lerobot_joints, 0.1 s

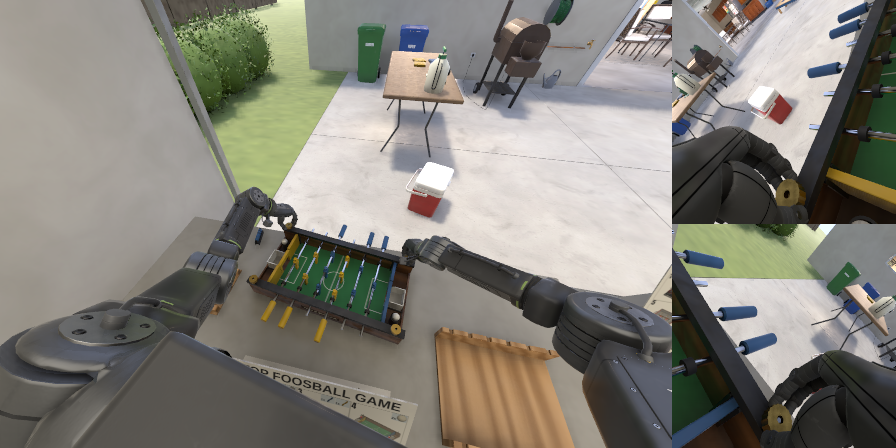R joints 66 19 -102 67 43 -35 54, 604 -45 100, -1 0 -100, 93 38 0, 18, tips 13 23 104, 21 52 105, 5 54 105, -8 36 47, -18 35 43. L joints 32 28 2 49 53 -63 -58, 589 404 102, 0 0 -100, -87 50 0, 18, tips 13 -23 105, 20 -54 105, 5 -54 106, -8 -36 47, -18 -35 42. Torso joints 860. Base. Camera 128 30 748, 62 24 -75, 36 -93 0
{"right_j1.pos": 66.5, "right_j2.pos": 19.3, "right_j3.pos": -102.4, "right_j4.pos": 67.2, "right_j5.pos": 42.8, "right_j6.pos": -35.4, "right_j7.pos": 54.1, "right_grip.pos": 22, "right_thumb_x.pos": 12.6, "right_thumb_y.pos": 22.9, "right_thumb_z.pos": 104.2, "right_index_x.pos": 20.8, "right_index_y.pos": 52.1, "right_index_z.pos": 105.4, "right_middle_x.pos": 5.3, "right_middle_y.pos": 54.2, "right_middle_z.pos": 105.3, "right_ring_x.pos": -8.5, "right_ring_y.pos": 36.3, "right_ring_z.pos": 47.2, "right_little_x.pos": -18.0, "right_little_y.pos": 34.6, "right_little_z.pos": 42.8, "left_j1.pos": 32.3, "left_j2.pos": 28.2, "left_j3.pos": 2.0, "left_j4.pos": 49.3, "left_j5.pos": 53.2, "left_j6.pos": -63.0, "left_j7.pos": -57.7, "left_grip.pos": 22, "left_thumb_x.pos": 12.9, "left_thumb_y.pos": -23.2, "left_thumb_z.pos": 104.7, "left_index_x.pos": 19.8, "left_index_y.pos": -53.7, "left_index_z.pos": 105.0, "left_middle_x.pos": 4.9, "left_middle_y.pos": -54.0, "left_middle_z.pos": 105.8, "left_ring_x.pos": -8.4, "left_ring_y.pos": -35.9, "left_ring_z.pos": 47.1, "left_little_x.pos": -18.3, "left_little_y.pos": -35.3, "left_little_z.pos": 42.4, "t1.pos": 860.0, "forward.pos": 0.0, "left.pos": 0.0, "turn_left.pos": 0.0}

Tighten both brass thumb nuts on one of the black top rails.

{"right_j1.pos": 66.4, "right_j2.pos": 19.4, "right_j3.pos": -102.4, "right_j4.pos": 67.3, "right_j5.pos": 42.7, "right_j6.pos": -35.4, "right_j7.pos": 54.2, "right_grip.pos": 4, "right_thumb_x.pos": 13.8, "right_thumb_y.pos": 36.8, "right_thumb_z.pos": 100.2, "right_index_x.pos": 19.0, "right_index_y.pos": 44.2, "right_index_z.pos": 102.8, "right_middle_x.pos": 5.0, "right_middle_y.pos": 46.1, "right_middle_z.pos": 102.3, "right_ring_x.pos": -8.7, "right_ring_y.pos": 35.7, "right_ring_z.pos": 46.8, "right_little_x.pos": -17.5, "right_little_y.pos": 33.9, "right_little_z.pos": 43.4, "left_j1.pos": 29.7, "left_j2.pos": 27.8, "left_j3.pos": 2.6, "left_j4.pos": 53.7, "left_j5.pos": 49.8, "left_j6.pos": -61.0, "left_j7.pos": -49.4, "left_grip.pos": 21, "left_thumb_x.pos": 12.9, "left_thumb_y.pos": -22.2, "left_thumb_z.pos": 104.7, "left_index_x.pos": 19.8, "left_index_y.pos": -54.7, "left_index_z.pos": 105.0, "left_middle_x.pos": 4.9, "left_middle_y.pos": -55.0, "left_middle_z.pos": 105.8, "left_ring_x.pos": -8.7, "left_ring_y.pos": -35.3, "left_ring_z.pos": 46.8, "left_little_x.pos": -18.0, "left_little_y.pos": -35.4, "left_little_z.pos": 42.3, "t1.pos": 860.0, "forward.pos": 0.1, "left.pos": 0.0, "turn_left.pos": 0.0}
